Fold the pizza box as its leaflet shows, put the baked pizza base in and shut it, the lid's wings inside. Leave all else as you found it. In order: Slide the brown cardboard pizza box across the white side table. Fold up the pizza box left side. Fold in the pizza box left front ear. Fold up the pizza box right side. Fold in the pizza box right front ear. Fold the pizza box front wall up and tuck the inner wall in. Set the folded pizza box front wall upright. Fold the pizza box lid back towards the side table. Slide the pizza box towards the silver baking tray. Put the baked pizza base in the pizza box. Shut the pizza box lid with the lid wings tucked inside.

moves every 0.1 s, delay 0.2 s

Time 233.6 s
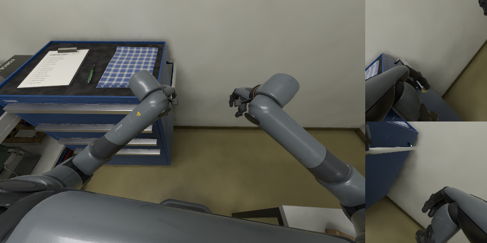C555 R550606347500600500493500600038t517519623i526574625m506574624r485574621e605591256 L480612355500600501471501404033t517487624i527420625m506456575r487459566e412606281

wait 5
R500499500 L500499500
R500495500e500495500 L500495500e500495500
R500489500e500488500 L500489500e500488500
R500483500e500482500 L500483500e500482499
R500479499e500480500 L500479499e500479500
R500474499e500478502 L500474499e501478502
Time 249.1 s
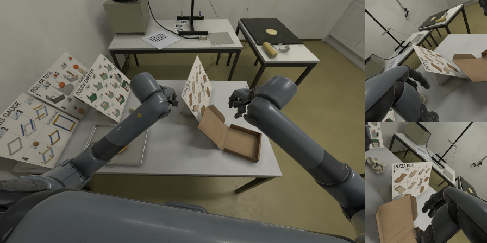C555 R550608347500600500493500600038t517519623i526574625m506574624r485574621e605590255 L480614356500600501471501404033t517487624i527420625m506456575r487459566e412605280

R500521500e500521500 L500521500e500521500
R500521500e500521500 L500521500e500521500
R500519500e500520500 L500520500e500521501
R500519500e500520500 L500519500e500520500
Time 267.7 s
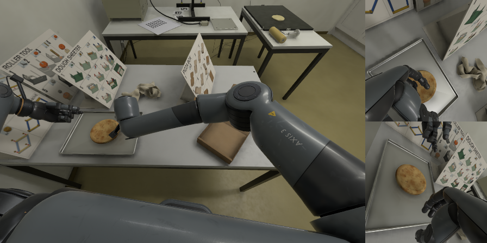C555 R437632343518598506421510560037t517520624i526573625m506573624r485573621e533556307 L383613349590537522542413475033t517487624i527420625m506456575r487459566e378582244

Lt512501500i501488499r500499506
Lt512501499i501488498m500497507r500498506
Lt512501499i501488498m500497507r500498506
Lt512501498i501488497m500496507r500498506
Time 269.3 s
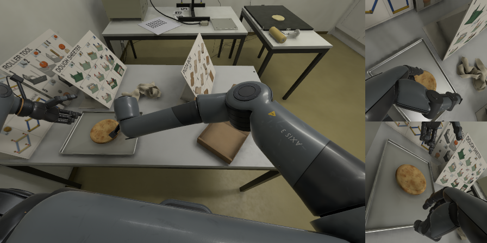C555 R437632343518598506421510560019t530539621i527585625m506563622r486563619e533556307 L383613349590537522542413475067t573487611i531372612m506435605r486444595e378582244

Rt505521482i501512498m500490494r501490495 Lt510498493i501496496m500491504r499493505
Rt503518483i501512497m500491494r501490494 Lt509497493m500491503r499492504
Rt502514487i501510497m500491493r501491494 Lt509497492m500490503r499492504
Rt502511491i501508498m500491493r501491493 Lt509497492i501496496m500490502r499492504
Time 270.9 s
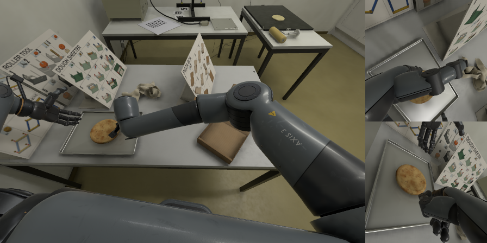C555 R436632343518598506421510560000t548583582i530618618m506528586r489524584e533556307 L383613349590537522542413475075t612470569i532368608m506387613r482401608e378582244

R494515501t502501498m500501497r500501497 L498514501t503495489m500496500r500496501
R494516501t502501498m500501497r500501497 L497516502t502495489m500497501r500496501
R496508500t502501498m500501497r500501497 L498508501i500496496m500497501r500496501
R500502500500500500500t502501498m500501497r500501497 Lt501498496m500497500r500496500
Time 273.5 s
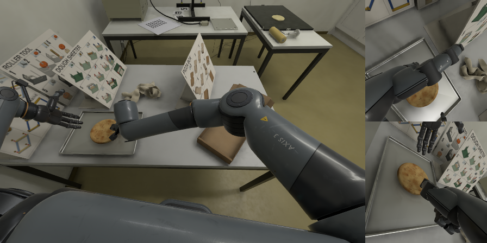C555 R435637343518598506421511560000t558590567i530617619m506540565r487536560e530559305 L383618349590537522542413475088t618461551i534355594m506357609r479369606e379584245

Lm500497498r500497498
Lm500496497r500496498
Lr500496498
Lm500497497r500497498
Lm500497497r500496497
Lm500498498r500496496
hold
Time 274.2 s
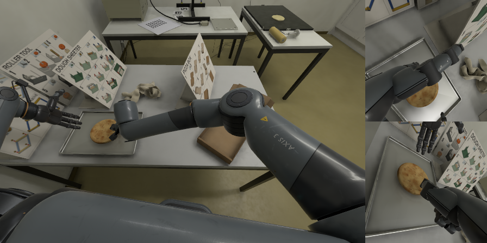C555 R435637343518598506421511560000t558590567i530617618m506540565r487538560e530559305 L383618349590537522542413475092t618461551i534355594m506349603r479361602e379584245

Lr500497497
hold
hold
hold
hold
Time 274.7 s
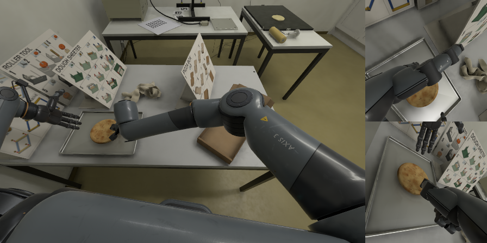C555 R435637343518598506421511560000t558590567i530617618m506540565r487538560e530559305 L383618349590537522542413475093t618461551i534355594m506347601r478356597e379584245

R499509500 L501509500
R497519500 L502520500
R496527500 L503527500
R495529500 L505529501
R494525500 L506524500
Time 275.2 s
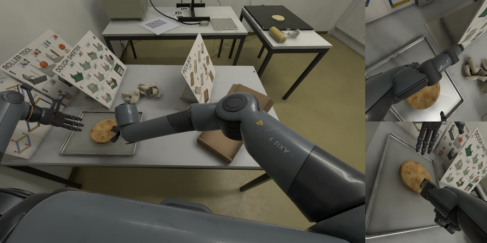C555 R434643343518598506421511560000t558590567i530617618m506540565r487538560e528562304 L383623349590538522543413475093t618461551i534355594m506347601r478356597e379585245

R493516500e490517490 L507515500
R495508499e495513493 L509508499
R497502499 L509503499
L507503500
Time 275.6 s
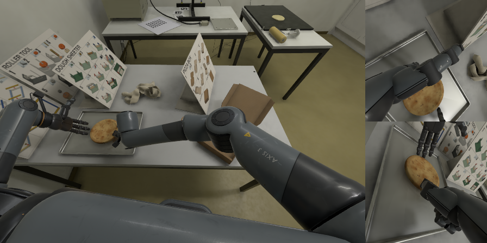C555 R431651343518598506421511560000t558590567i530617618m506540565r487538560e523569299 L386631350590538522543413474093t618461551i534355594m506347602r478356597e382588245

hold
L502502500m500502502
hold
R500500501 Lm500503503
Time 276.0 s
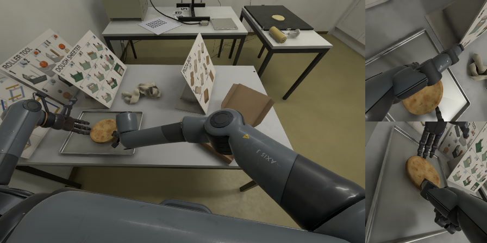C555 R431652343518598506421511560000t558590567i530617618m506540565r487538560e522570299 L387632350589539523544414474093t618461551i534355594m506346601r478356597e382589245

hold
R500500501
R500500501 Lm500500501
hold
Lm500499499
Lm500497496r500501501
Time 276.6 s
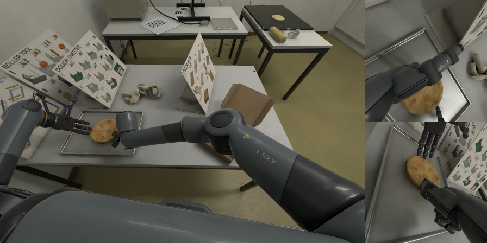C555 R431652343518598506421511560000t558590567i530617618m506540565r487538560e522570299 L387632350589539523544414474092t618461551i534355594m506349603r478356597e382589244

Lm500496495
R501495500 L498498499
R505486500 L491491499500500498500m500497495
R506484501 L489488500500500498500m500497495r500499500
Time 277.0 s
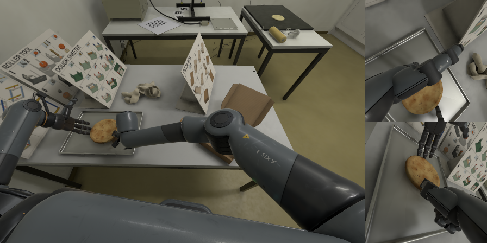C555 R431651343518598506421511560000t558590567i530617618m506540565r487538560e522570299 L388631350590538522544414474093t618461551i534355594m506348602r478356597e382589245

L495492500m500501500
R501498499499500500500 L500497500500500499500m500502502
Lm500502504r500499499
L500500500m500502503r500498497
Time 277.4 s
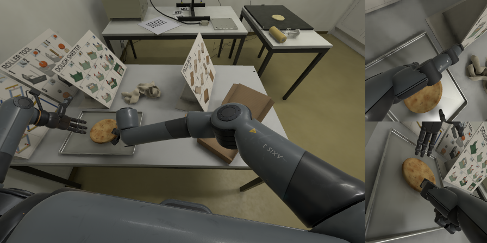C555 R432647343518598506421511560000t558590567i530617618m506540565r487538560e526568301 L385628349590537522542413474094t618461551i534355594m506345598r478355597e381587245

Lm500501502
Lr500498497
R500500499 Lr500497496
R500501499
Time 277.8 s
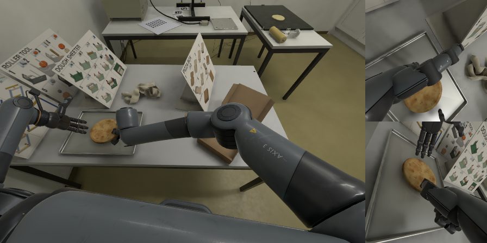C555 R432647343518598505421511560000t558590567i530618618m506540565r487538560e526568301 L385628349590536523541413474093t618461551i534355594m506347602r478356597e381588245

hold
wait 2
R501500500 L501500501 B500500501
R503500501 L503500502 B500500504
R504500502500501500500 L504500503500501500500 B500500508
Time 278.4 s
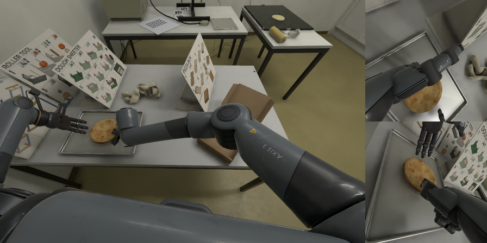C555 R432647343518598505421511560000t558590567i530618618m506540565r487538560e526568301 L385628349590536523541413474093t618461551i534355594m506347602r478354595e381588245

R505499503 L505500504 B500500513
R506499503500502500500 L506500505500501500500 B500500517
R508500504 L508500507500502500500 B500500520
R510500504500502500500 L511499510500503500500 B500500521
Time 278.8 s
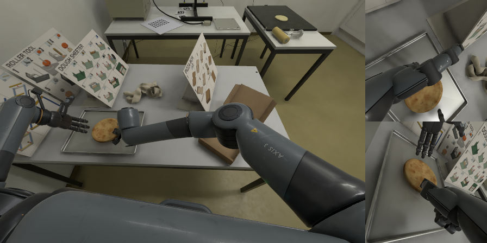C555 R434647344518598505421511561000t558590567i530618618m506540565r487538560e527568301 L386628351591536522541413474093t618461551i534355594m506347602r478354595e381588246

R513500506500503500500 L514499512500503500500 B500500520
R516500508500504500500 L517500513500503500500 B500500519
R516500507500504500500 L517500513500504500500 B500500518
R515500506500504500500 L516500512500504500500 B500500516
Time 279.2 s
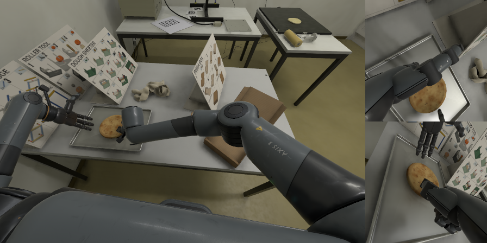C555 R438647346518598505424511564000t558590567i530618618m506540565r487538560e531568303 L391628355591536518540413473093t618461551i534355594m506347602r478353595e382588250

R514500506500503499500e510496504 L515500511500503500500 B500500514
R513500505500503499500e508496503 L513499510500502501500 B500500510
R511500504e508498502 L511499508500502501500
R509500503500502500500i500502499 L511499507500502500500
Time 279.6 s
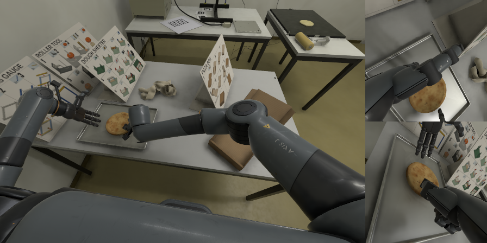C555 R445647349518598504427511568000t558590567i530618618m506540565r487538560e536567304 L398628360592536513538412471093t618461551i534355594m506347602r478353595e382589256

R508500503500502500500 L510500506500502500500
R505499502 L506500504
R503500501 L502500502
R501500500
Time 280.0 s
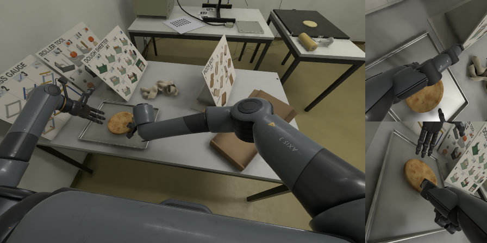C555 R449647350519598503430511570000t558590567i531619617m506540565r487538560e539567305 L403628363592537510538413469093t618461551i534355594m506347602r478353595e383589260

hold
hold
hold
Re501506498
Re503517494
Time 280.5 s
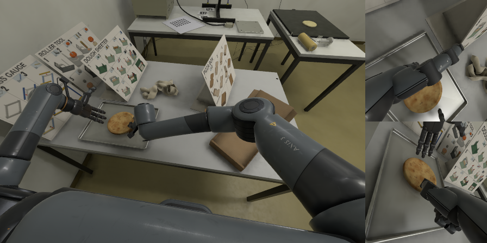C555 R450647350519598503430511570000t558590567i531620617m506540565r487538560e540567305 L403628363592537510538413469093t618461551i534355594m506347602r478353595e383589260

Re504526490
Re503527488
Re501526487
Re499519489
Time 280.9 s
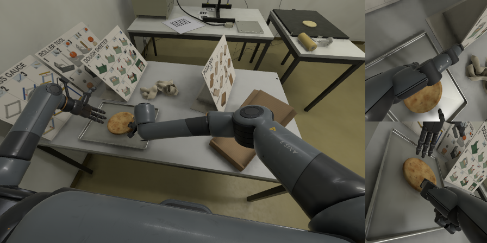C555 R450647350519598503430511570000t558590567i531620617m506540565r487538560e541573303 L403628363592537510538413469093t618461551i534355594m506347602r478353595e383589260

hold
hold
hold
hold
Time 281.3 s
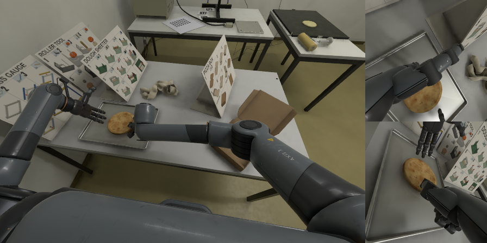C555 R449647350519598503430511570000t558590567i531620617m506540565r487538560e541581299 L403628363592537510538413469093t618461551i534355594m506347602r478353595e383589260

R499508500 L503507500
R498515501e494501499 L506513500500500501500
R495512501e492496501 L508510500
R491504502e490493502 L510503499
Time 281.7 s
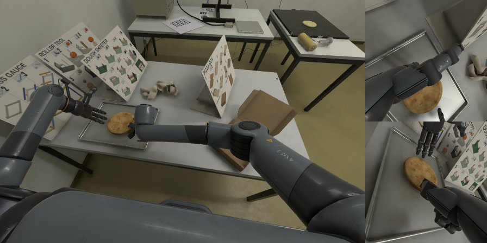C555 R449649350519598503430511570000t558590567i531620617m506540565r487538560e540581298 L404630363592537510538413469093t618461551i534355594m506347602r478353595e383589260

R490500502e489497499 L512501497m500500499
R490500501e489502496 L511501498m500499498
R492500500500500501500i500502499e491502496 L509502498
R493500499e494502497 L508501499m500504504r500498496
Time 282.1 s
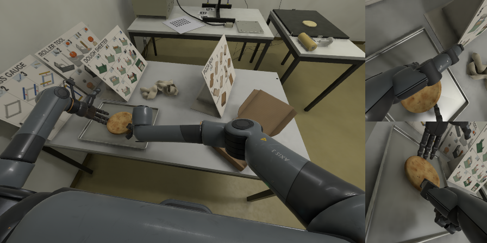C555 R446651352519598503430511571000t558590567i530616619m506540565r487538560e535580298 L408631363592539510540414469094t618461551i534355594m506344598r478352593e384591259

R495500499500499504500i501505497e502503499 L504498500499501494500m500507509r500497495
R496499498500499507500i501505497 L499493500499501490500m500506508r500497495
R498494498501499508500 L497486501499500489500m500505507r500497495
R502487498501499508500i501511494 L501481500499500490500m500508509
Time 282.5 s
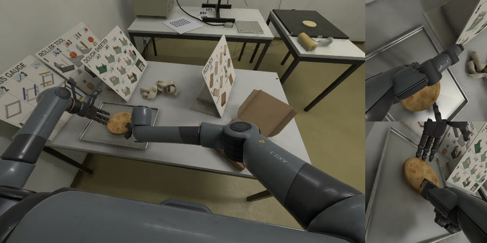C555 R445651352516599504430508571000t558590567i530612621m506540565r487538560e535581298 L408631363592537510538413469095t618461551i534355594m506343595r477350590e384591259

R519482495 L520480495499500493500m500509511r500499498
R536480492500499503500 L540480491m500509511r500501501
R545479490i501511494e554496503 L552480490r500502504
R546480489500498501500e552492500 L554480490r500502503
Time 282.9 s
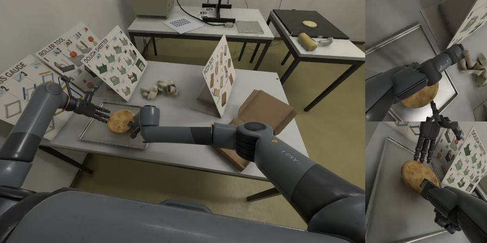C555 R451646350508600505430502571000t558590567i530612620m506540565r487538560e545582298 L412623362595529510531410470095t618461551i534355594m506342595r477349588e385591259

R545482489e549491496 L553483490m500509511
R544484490i501510495 L552486489r501504506
R546488490 L554489489r501507509
R547491489i501509496 L556493489499500496500r501508510
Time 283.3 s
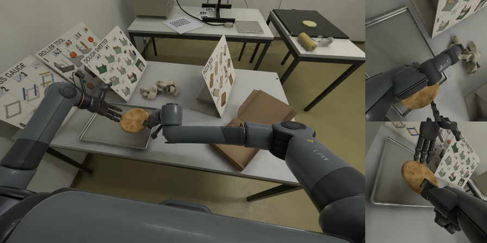C555 R471639346507600505430501571000t558590567i530612620m506540565r487538560e568581298 L432615358595530510531410470095t618461551i534355594m506343596r477350590e385592255

R548495488 L557496488m500509510r501507509
R548497489i501511494e543486479 L557498488m500509510r501509510
R547497489i501511494 L556499488
R547497488 L556499489m500509509r501506507
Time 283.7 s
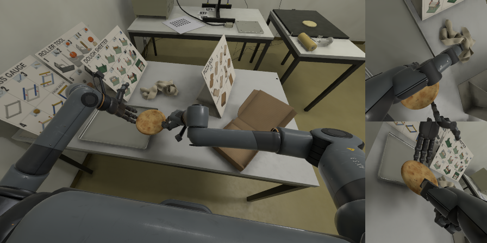C555 R493637342507600505430501571000t558590567i530610621m506540565r487538560e588578290 L454613354595530511532410471094t618461551i534355594m506346600r478353594e387595255

R547498488500497500500i501511495 L557499488m500508508r501506507
R547498489 L558499487m500507507
R546498489499498501500 L557499487500500496500r500504504
R547498489e527471469 L557499487r500502502
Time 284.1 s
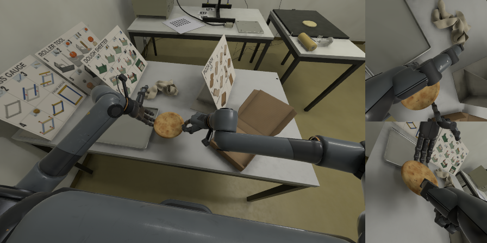C555 R515636338507600505429501571000t558590567i529610621m506540565r487538560e605571278 L475613349595530511532410471093t618461551i534355594m506347602r478355596e391599260

R547498489e524469469 L557499487r500501501
R547498488e520470468 L557499488r500502502
R548499488e516469468 L557498488r500503503
R546498489500498501500 L557497489500499496500m500507508r500504505
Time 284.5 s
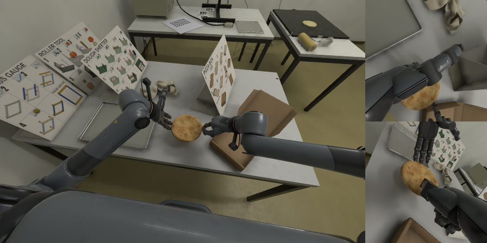C555 R537636333507600505429502571000t558590567i529610621m506540565r487538560e617559264 L497613344595530511532410470093t618461551i534355594m506347601r478354595e400604266

R546498489 L557498488r501506507
R546499489 L555500487m500507508r501508509
R547499489500498500500 L556501487m500508509r501509510e543515506
R547501489 L557501487m500507508r501509510e550517498
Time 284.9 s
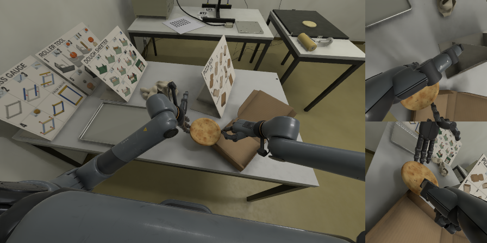C555 R559637329507600504429502570000t558590567i529610621m506540565r487538560e623547251 L519614340595530512532410470093t618461551i534355594m506346600r478354594e413609274

R546502488500498501500 L556502486m500505505r501509509e550513495
R546503488 L556502486m500502502r501508508
R544503489500498498500 L558504485500499498500m500499498r501507507
R539503490500498495500 L556505486500499500500m500499497
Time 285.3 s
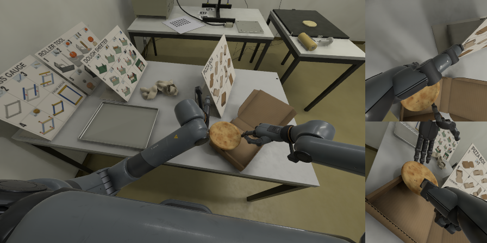C555 R581637324507600505428502570000t558590567i529609621m506540565r487538560e623535241 L541615335595530512532410470093t618461551i534355594m506348603r478356597e433614276

R522501494 L537503490500500500500m500499498r501508508
R505500497499498499500 L516500495m500501501r501508509
L505498498m500503505r501508509
Ri501511495 Lr501507508
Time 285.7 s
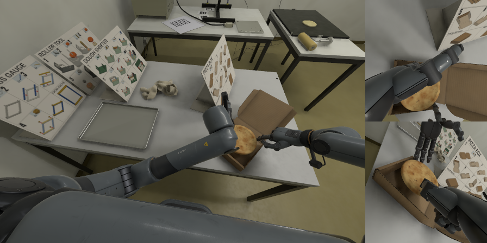C555 R596639321511599505428505570000t558590567i529610621m506540565r487538560e622531237 L558617331593534513537412470094t618461551i534355594m506345598r478354594e448613279

Lr501508509
Lm500507508r501509510
Ri501511494 Lm500508509
Ri501511494
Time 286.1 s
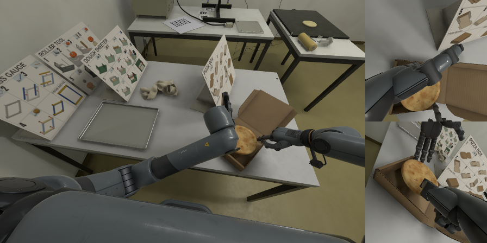C555 R596638321512599504428506569000t558590567i530610621m506540565r487538560e623531237 L558617331593534513536412471094t618461551i534355594m506345599r478354594e449613278

Ri501511495 Lm500506507r501509510
Lm500505505r501509509
Ri501511495 Lm500503502r501508509
Lm500500499r501507507
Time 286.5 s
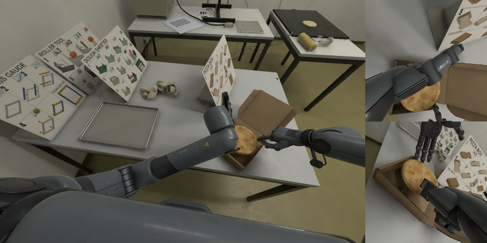C555 R597638320512599504428506569000t558590567i529609622m506540565r487538560e623531237 L558617331593534513537412471093t618461551i534355594m506347602r478355597e449613278

Lm500501500
Ri501508496 Lm500501501r501505505
Ri501506497 Lm500502504r501506507
R494504500500498500500i501505498 L505504499500500497500m500503505r501508509e498500500
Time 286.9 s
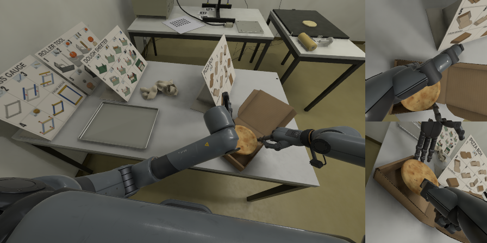C555 R597638321512599504428506569000t558590567i529609622m506540565r487538560e623531237 L558617331593534513536412471093t618461551i534355594m506346600r478354595e449613278

R495510499500498499500i501505498 L505512499500500498500
R495518499500499498500i501505498 L506519500500500500500m500504505
R495523500500499497500i501505498 L506525499500500501500m500497496
R494523499500499497500 L506524499500500501500r501506506
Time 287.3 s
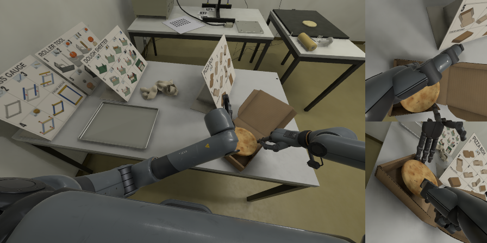C555 R596642320514599504428507569000t558590567i529604624m506540565r487538560e623532238 L559621331593535513537412471093t618461551i534355594m506347602r478356597e449613279

R495518499500499498500 L504520499500500500500m500496495r501505505
R499510499i501509497 L500512499m500496495r500504504
R503503498501499500500i501511496 L494505500m500498497e492501499
R507501498i501512495 L492499501m500500499
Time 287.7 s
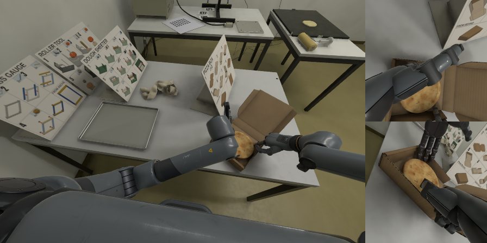C555 R596650321518598503428511569000t558590567i529603624m506540565r487538560e623538241 L560631330591539513541414470094t618461551i534355594m506345599r478356597e449614277

R509498499 L491497501r500502502
R508484500i501507497 L493485501i500498497r500499499
R504468499i501506497 L495468500i501497495m500497496r500496496
R505456499 L494455500e506495511
